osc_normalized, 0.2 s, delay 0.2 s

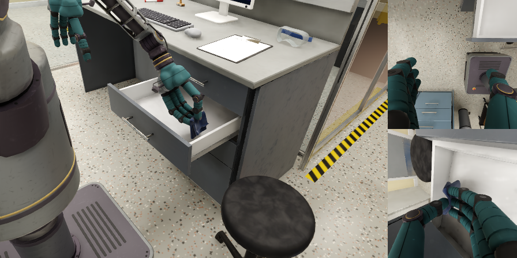R 662 -53 697, 15 -61 -78, -20 75 -63, 1, tips 0 -25 230, 37 0 233, 0 4 235, -37 0 233. L 419 479 880, 0 0 -100, 0 -100 0, 202, tips 0 120 232, 37 -117 234, 0 -117 234, -37 -117 234. Camera 11 -722 1324, 56 57 -60, 74 -67 6

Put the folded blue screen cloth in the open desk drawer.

[-0.028, 0.102, -0.108, 0.000, 0.000, 0.000, 1.00, 0.000, 0.000, 0.000, 0.000, 0.000, 0.000, 0.000, 0.000, 0.000, 0.000, 0.000, 0.000, 0.001, 0.000, 0.000, 0.000, 0.000, 0.000, -1.00, 0.000, 0.000, 0.000, 0.000, 0.000, 0.000, 0.000, 0.000, 0.000, 0.000, 0.000, 0.000]
